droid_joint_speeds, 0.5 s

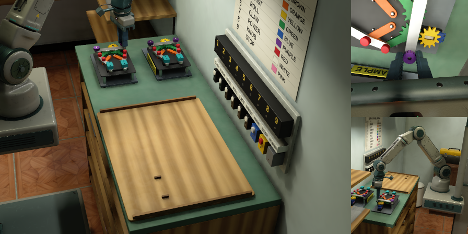R joints -33 36 7 100 -5 45 -153, 475 324 91, 0 1 -100, -27 96 1, 22. Torso joints 480. Base. Camera 127 -1374 1038, 26 76 -60, 95 -30 3

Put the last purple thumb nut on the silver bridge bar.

[-0.04, 0.01, -0.05, 0.00, 0.04, -0.01, 0.18, 0.89, 0.000, 0.000, 0.000, 0.000]
